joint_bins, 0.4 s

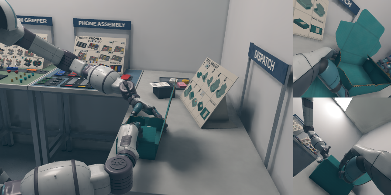R joints 40 34 -25 86 132 -59 -99, 695 -105 938, 29 80 -52, -1 55 84, 9, tips 22 44 152, 30 74 154, 5 74 153. L joints 56 49 -57 89 114 -27 9, 724 123 880, -14 -86 -50, -99 15 2, 119, tips 17 22 148, 31 -162 135, 6 -160 147. Torso joints 515. Base. Camera 706 -994 1447, 2 93 -36, 100 -1 4

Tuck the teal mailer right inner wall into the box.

128 128 128 128 128 128 128 13 128 128 128 128 128 128 128 128 128 128 128 128 128 128 128 128 255 126 127 128 127 128 128 128 129 128 128 128 128 128
